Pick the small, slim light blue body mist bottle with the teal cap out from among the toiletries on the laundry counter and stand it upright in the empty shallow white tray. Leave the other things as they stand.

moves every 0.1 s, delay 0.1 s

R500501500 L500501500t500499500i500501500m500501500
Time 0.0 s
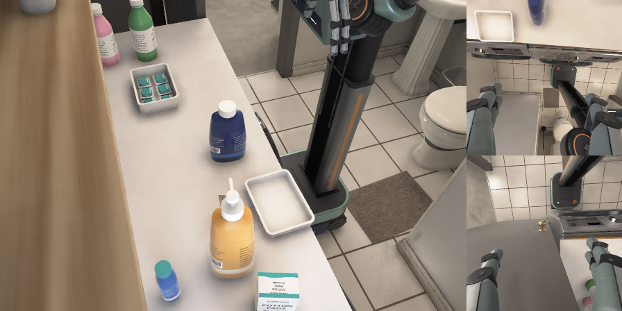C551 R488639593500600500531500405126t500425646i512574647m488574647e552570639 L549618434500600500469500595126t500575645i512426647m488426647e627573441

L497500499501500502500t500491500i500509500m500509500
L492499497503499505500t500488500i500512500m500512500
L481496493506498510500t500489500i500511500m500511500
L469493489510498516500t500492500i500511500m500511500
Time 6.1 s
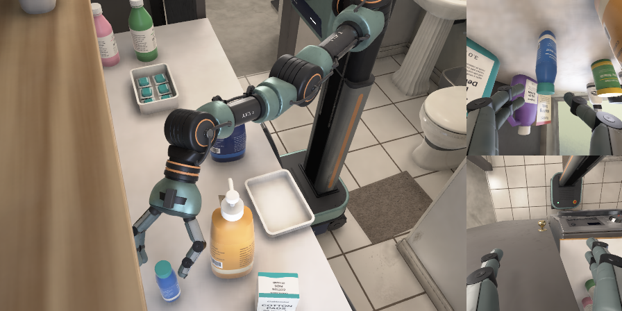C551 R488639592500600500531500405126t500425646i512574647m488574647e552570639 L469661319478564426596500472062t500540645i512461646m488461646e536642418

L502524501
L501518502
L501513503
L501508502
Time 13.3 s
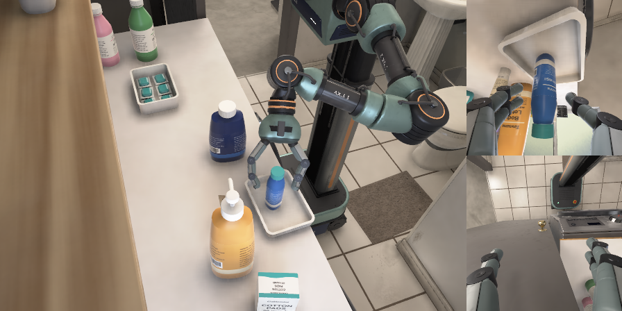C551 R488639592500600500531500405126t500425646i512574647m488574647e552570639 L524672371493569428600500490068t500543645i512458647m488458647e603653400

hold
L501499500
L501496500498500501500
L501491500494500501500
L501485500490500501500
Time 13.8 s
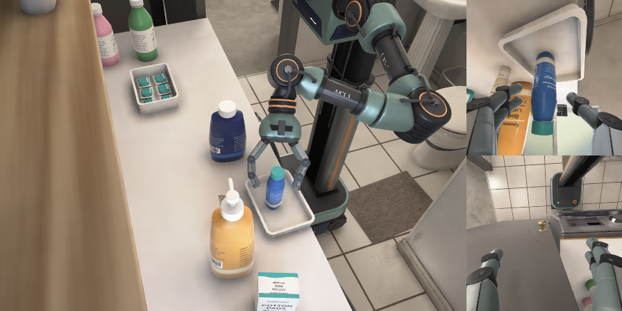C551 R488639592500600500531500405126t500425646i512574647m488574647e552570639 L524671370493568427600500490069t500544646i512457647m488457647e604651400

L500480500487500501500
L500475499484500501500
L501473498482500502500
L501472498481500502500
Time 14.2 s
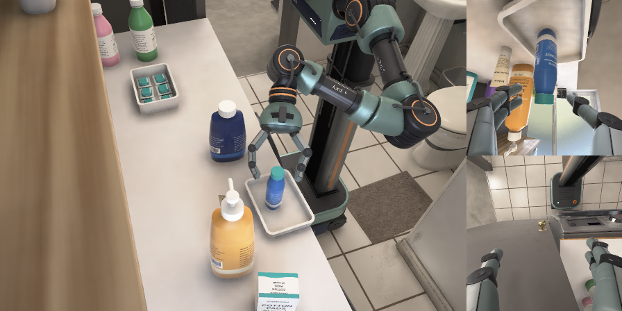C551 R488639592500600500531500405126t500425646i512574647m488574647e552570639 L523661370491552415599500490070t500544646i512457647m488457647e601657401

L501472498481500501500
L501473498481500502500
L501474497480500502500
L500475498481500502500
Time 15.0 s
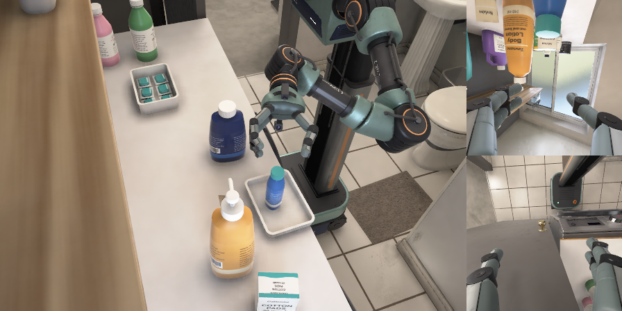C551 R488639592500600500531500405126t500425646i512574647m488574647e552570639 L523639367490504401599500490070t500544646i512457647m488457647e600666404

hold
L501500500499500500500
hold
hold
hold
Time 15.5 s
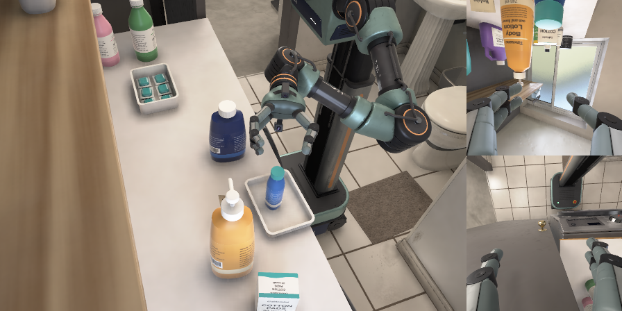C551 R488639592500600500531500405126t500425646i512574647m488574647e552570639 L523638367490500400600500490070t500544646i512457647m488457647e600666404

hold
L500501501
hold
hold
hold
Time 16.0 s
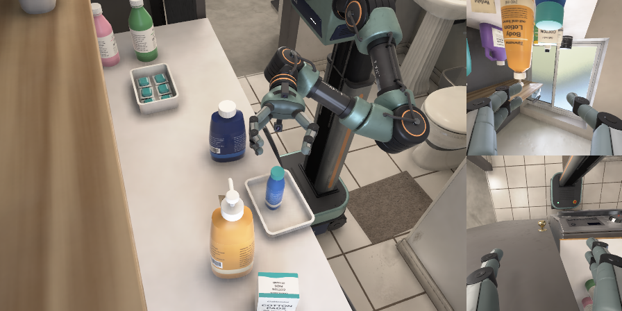C551 R488639592500600500531500405126t500425646i512574647m488574647e552570639 L523638367490500400600500490070t500544646i512457647m488457647e600667405

hold
hold
hold
hold
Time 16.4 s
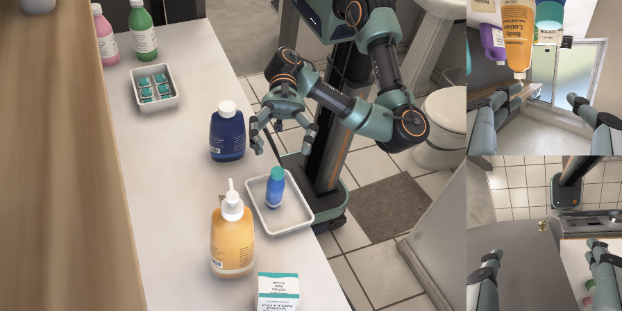C551 R488639592500600500531500405126t500425646i512574647m488574647e552570639 L523638367490500400600500490070t500544646i512457647m488457647e600667405

hold
hold
hold
hold
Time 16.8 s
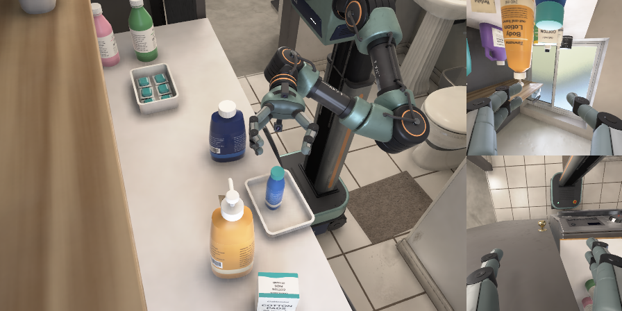C551 R488639592500600500531500405126t500425646i512574647m488574647e552570639 L523638367490500400600500490070t500544646i512457647m488457647e600667405

done
